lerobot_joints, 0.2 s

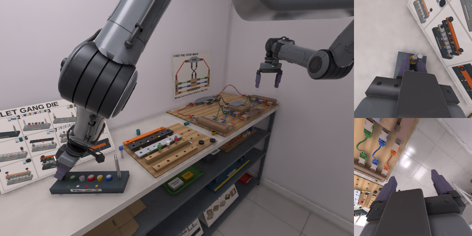R joints 30 -3 -4 74 -3 -104 9, 590 -189 256, 0 0 -100, 0 -100 0, 94. L joints -41 21 30 80 5 -43 80, 60 712 57, -5 62 -79, 100 8 0, 19. Torso joints 786. Base. Camera -407 239 490, 91 8 -40, 8 -100 -2
{"right_j1.pos": 29.5, "right_j2.pos": -3.3, "right_j3.pos": -4.1, "right_j4.pos": 73.9, "right_j5.pos": -3.5, "right_j6.pos": -103.6, "right_j7.pos": 8.6, "right_grip.pos": 100, "left_j1.pos": -40.6, "left_j2.pos": 20.9, "left_j3.pos": 29.8, "left_j4.pos": 79.7, "left_j5.pos": 5.3, "left_j6.pos": -43.4, "left_j7.pos": 79.9, "left_grip.pos": 21, "t1.pos": 786.2, "forward.pos": 0.0, "left.pos": 0.0, "turn_left.pos": 0.0}

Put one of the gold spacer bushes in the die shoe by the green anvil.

{"right_j1.pos": 29.5, "right_j2.pos": -3.3, "right_j3.pos": -4.1, "right_j4.pos": 73.9, "right_j5.pos": -3.4, "right_j6.pos": -103.6, "right_j7.pos": 8.6, "right_grip.pos": 100, "left_j1.pos": -39.4, "left_j2.pos": 21.1, "left_j3.pos": 29.1, "left_j4.pos": 77.4, "left_j5.pos": 5.9, "left_j6.pos": -42.1, "left_j7.pos": 79.6, "left_grip.pos": 0, "t1.pos": 786.2, "forward.pos": -0.1, "left.pos": 0.1, "turn_left.pos": 0.0}
